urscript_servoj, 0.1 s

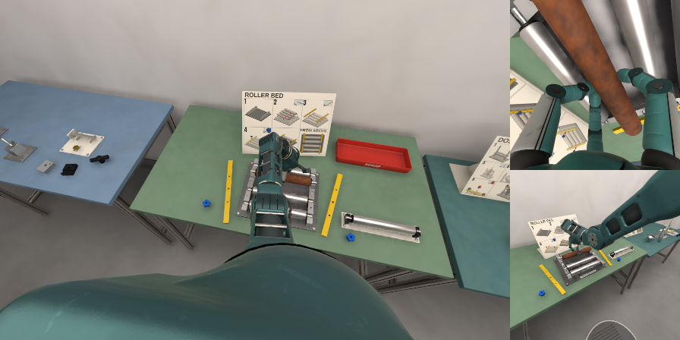R joints -18 38 50 -40 -72 -103, 611 99 91, 6 1 -100, -64 77 -3, 23, tips 0 -8 149, 38 22 153, -7 4 148. Torso joints 828. Base. Camera 97 27 861, 52 21 -83, 37 -93 0
servoj([-0.3110, 0.6554, 0.8786, -0.6911, -1.2573, -1.8048])
rq_move(215)
set_thumb([0.000, -0.008, 0.149])
set_index([0.038, 0.022, 0.153])
set_middle([-0.007, 0.004, 0.148])
set_torso([0.828])
set_base([0.000, 0.000, 0.0000])

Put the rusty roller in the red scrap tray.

servoj([-0.3107, 0.6497, 0.9363, -0.6791, -1.3008, -1.8420])
rq_move(241)
set_thumb([0.000, 0.003, 0.143])
set_index([0.013, 0.007, 0.144])
set_middle([0.008, -0.004, 0.139])
set_base([0.000, 0.000, -0.0003])
